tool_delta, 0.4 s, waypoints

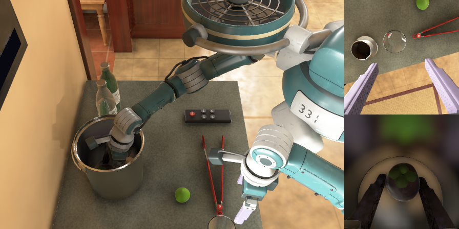R -197 916 538, -37 92 -15, -31 3 95, 54. L 152 698 348, -6 99 8, 18 -7 98, 80. Camera 946, 0 76 65, 100 0 0

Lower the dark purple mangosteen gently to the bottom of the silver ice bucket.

R500500500500500500513
